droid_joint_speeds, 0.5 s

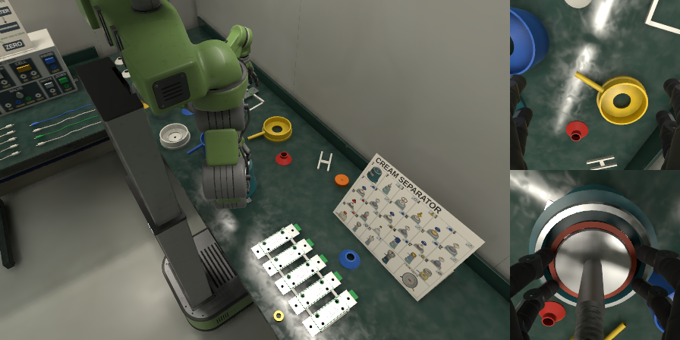R joints -59 -40 53 95 128 137 67, 217 30 947, 0 0 -100, -50 87 0, 79, tips 18 -47 147, 18 47 147, -18 46 147, -18 -47 147. L joints 15 -18 58 78 105 165 -70, 438 291 1022, 0 0 -100, 94 34 0, 126, tips 18 74 147, 18 -74 147, -18 -74 147, -18 74 147. Torso joints 839. Base. Camera -177 -747 1919, 34 54 -77, 83 -56 -2

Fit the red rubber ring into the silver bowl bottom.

[0.01, -0.04, 0.10, -0.01, -0.07, 0.10, -0.08, 0.38, 0.001, 0.002, 0.000, 0.000, -0.007, 0.001, 0.000, 0.002, 0.000, 0.000, 0.003, 0.000, 0.00, 0.00, 0.00, 0.00, 0.00, 0.00, 0.00, 0.00, 0.000, 0.000, 0.000, 0.000, 0.000, 0.000, 0.000, 0.000, 0.000, 0.000, 0.000, 0.000, 0.000, 0.000, 0.000, 0.000]
